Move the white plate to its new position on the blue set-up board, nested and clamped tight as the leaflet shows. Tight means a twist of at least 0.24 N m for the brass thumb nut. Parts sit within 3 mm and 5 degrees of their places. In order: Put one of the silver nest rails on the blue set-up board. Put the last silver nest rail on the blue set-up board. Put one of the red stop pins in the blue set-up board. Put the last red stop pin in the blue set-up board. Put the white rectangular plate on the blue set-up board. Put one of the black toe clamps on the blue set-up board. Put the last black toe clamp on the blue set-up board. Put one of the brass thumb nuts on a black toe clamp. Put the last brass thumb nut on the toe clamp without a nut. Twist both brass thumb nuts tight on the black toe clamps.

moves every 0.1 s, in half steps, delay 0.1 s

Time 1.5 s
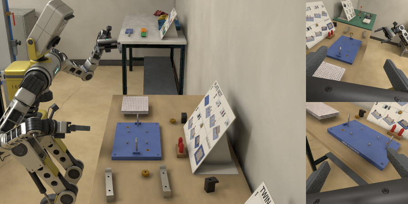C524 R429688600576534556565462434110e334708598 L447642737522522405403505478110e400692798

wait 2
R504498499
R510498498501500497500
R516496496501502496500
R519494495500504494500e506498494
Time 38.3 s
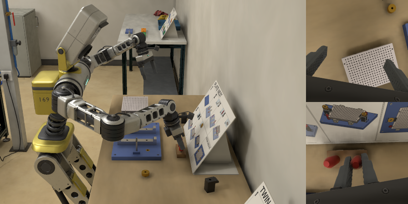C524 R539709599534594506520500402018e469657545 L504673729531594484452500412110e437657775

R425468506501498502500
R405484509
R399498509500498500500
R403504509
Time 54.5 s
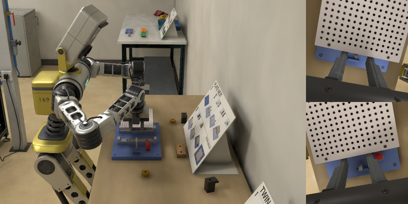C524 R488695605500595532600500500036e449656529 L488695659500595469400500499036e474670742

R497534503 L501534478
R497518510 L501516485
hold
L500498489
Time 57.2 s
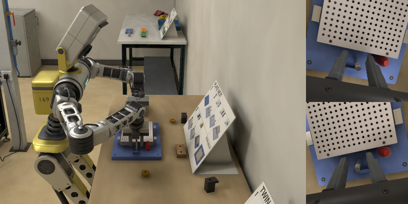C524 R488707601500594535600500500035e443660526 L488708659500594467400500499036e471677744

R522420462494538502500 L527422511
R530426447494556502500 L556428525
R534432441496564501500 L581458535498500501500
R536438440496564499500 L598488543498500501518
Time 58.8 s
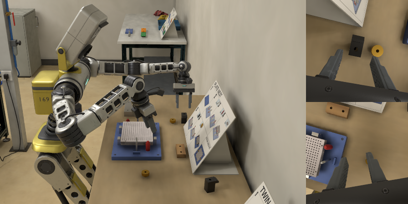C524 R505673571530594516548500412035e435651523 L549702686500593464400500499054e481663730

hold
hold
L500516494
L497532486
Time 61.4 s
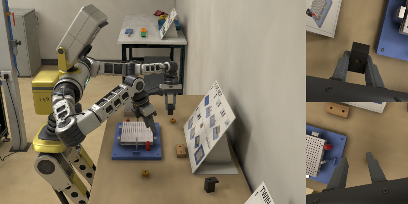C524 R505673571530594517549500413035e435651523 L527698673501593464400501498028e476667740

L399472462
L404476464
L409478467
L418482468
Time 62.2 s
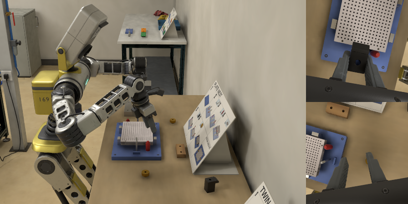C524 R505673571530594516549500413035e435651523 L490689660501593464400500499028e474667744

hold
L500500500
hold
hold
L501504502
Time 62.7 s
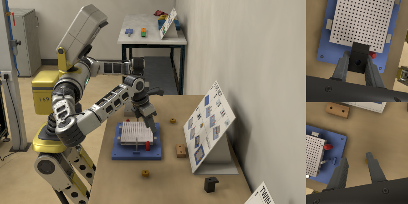C524 R505673571530594516549500413035e435651523 L488690659500593464400500499028e474668743

L501508502
L498510501
L498510501
L500510500
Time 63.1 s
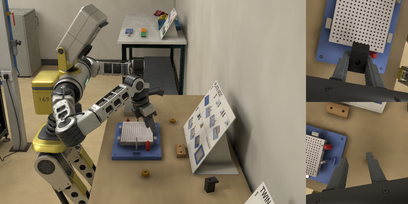C524 R505673571530594516549500413035e435651523 L488692659500593464400500499028e474668744

L500510500
L500508500
L500504500
hold
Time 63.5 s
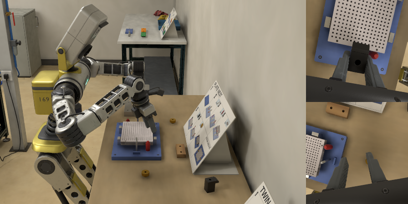C524 R505673571530594516549500413035e435651523 L488694659500593464400500499028e473670744

hold
L500514500
L500530500
L500538500
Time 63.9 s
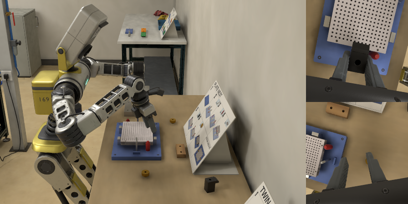C524 R505673571530594516549500413035e435651523 L488696659500593464400500499028e473670744

L500542500
L500542500
L500540500
L500528500
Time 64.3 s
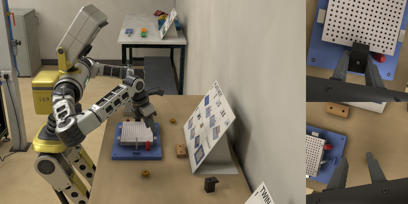C524 R505673571530594516549500413035e435651523 L488706659500593464400500499028e471675745

L500518500
L501512502
L500510500
L500506500
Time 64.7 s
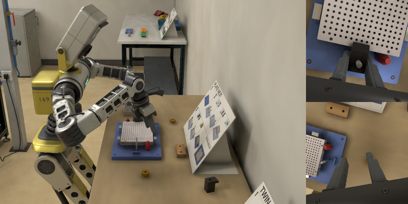C524 R505673571530594516549500413035e435651523 L488710659500593464400500499028e469677746

hold
hold
L500500500
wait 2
R500500500
R505502496500500500519 L500500500500500500515
R519510487501502497500
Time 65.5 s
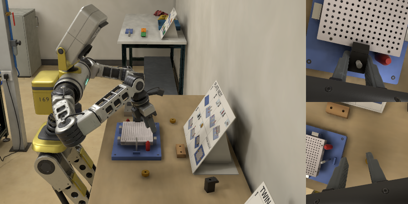C524 R505673571530594516549500413035e435651523 L488710659500593464400500499028e469677746

R537520474502504495500 L500496500
R559530457502506493500 L500482500
R578540444504508492500 L501464504500498500500
R590546438505508490500 L505444519502492499500
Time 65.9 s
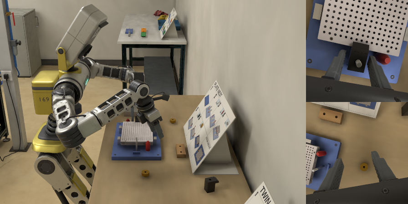C524 R513677566534593517546499411054e436652523 L488708659501593464400500499043e470677746

R593548434505508490500 L509434543503482501500
R593548433502510489500 L516440573505468502500
R591546435502510489500 L521448592506460504500
R586544439505508490500 L521452601505456502500
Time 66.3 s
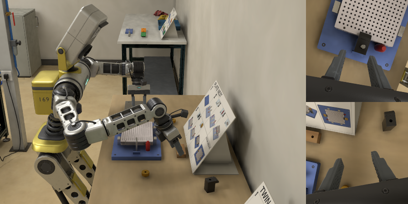C524 R533687551541590518540500408054e442656525 L490695669505594466401500484043e468669752

R580544444505508490500 L525456604504454501507
R572542451503508490500 L525458604504454501500
R558538460502506493500 L523460604503454501500
R539534473502504495500 L522460603500456500500
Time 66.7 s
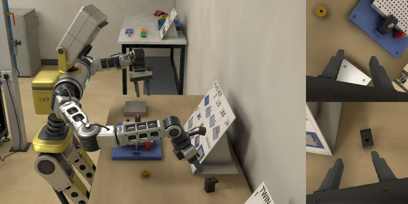C524 R550697539548586518535500406054e453660531 L496685691515595473412500452050e456662764

R521526486501502496500 L521462599499458498500
R509512495 L521464594499458498500
L521468588499462498500
L518474581499464498500
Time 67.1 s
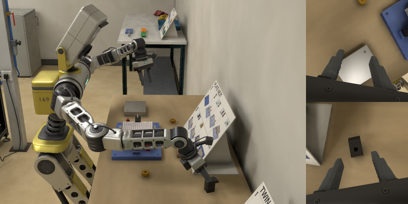C524 R556703535550585518533500406054e457662535 L500676713524595478433500426050e444658772

L514484567499470496500
L510498545499480498500
L507508525500490500500
L503506509
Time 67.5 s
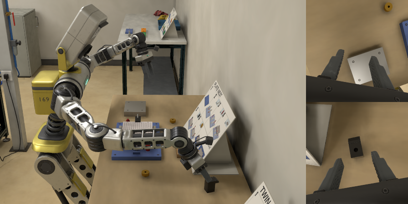C524 R556703535550585518533500406054e457662535 L503673728529594483451499413050e437656775

hold
hold
hold
R508516505
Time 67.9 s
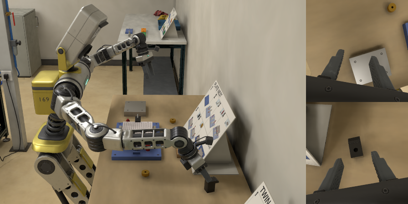C524 R556703535550585518533500406054e457662534 L504674729530594483453499412050e436656776

R518532508500502500500
R526544512
R527548511
R522540509
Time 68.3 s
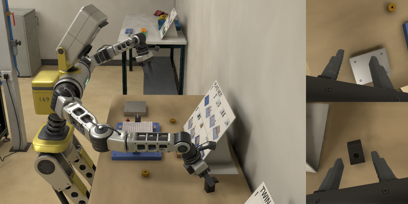C524 R560710537550585517532500405054e460664538 L504674729530594484452500412050e436656776

R515526505
R507512502
hold
hold
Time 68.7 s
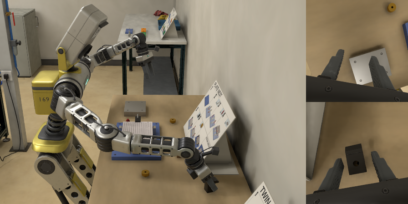C524 R563715537550585517532500405054e464666542 L504674729530594483452500412050e436656776

R500500500500500500460
R500500500500500500460
R500500500500500500460
R500500500500500500472
hold
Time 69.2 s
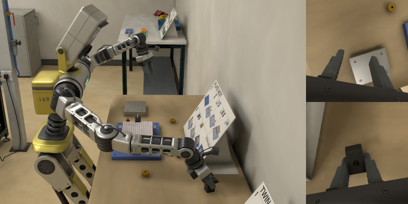C524 R563715537550585517532500405028e464666542 L504674729530594483452500412050e436656776

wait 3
R495486504498496501500
R486470514499492503500
R465462532497484503500
R443462548496474506500
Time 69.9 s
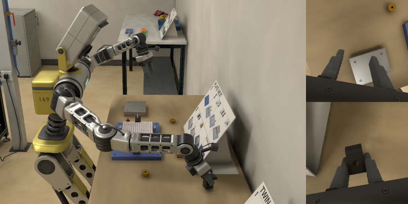C524 R560711540549585519536500407028e463665540 L504674729530594483452500412050e436656776

R426464561495466508500
R418466572496460508500e453482464
R411470577496456508500e454478468
R411470577498456507500e456484473
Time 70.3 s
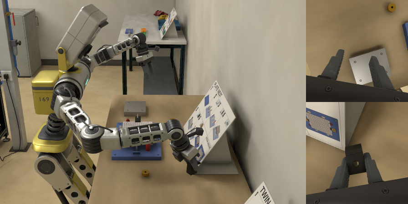C524 R544703554538589526560498420028e453662532 L504674729530594483452499412050e436655776

R411472577500456506500
R411472579501456504500
R411472579503456503500
R409472577505456502500
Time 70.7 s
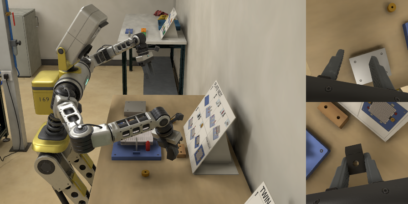C524 R524697571525590536583499444028e444659527 L504674729530594483452499412050e436656776

R411472577507456502500
R414472574506456500500
R419474570506458500500
R424478568508462499500
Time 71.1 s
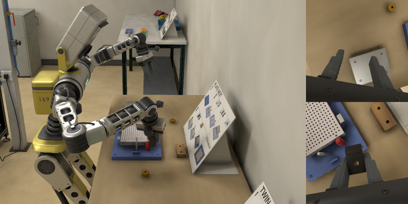C524 R505692587512588545596501473028e439658524 L504674729530594483452500412050e436656776

R431482561510466498500
R438488552510470498500
R456498537508480497500
R477508523504488499500
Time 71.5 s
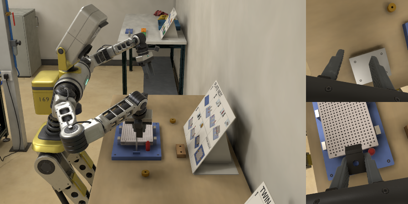C524 R491689600501585552600500497028e438657524 L504674729530594483452500412050e436656776

R489506510
R497502503
hold
hold
R501502497
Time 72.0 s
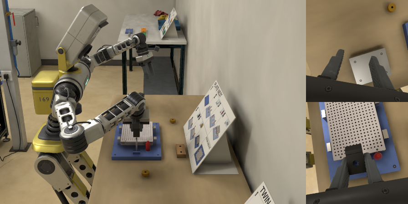C524 R488690602500585553600500500028e437658524 L504674729530594483452500412050e436656776

R501506497
R499510498502500499500
R499510498
R499510498
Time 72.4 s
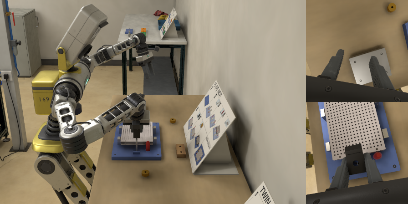C524 R489691601500585553600500500028e437658524 L504674729530594483452500412050e436656776

R499510498
R500510500
R500508500
R500504500
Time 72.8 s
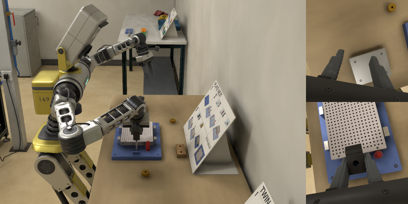C524 R489694601500584554600500500028e436658523 L504674729530594483452500412050e436656776

hold
hold
R500514500
R500530500
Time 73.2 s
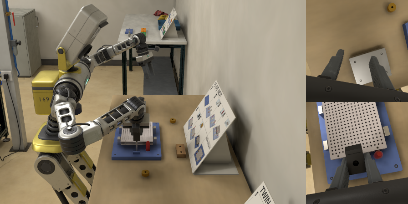C524 R489694601500584554600500500028e436659523 L504674729530594483452500412050e436656776

R500538500
R500542500
R500542500
R500540500
